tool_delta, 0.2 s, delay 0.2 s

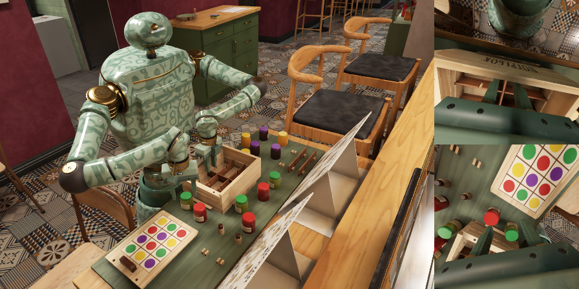R -157 679 747, 0 100 0, -99 0 -11, 58. L -77 737 967, -1 100 0, 63 0 78, 30. Base. Camera 813, -4 55 84, 100 7 0

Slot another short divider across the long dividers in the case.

R500500500 L472543444500501527500 B500500500
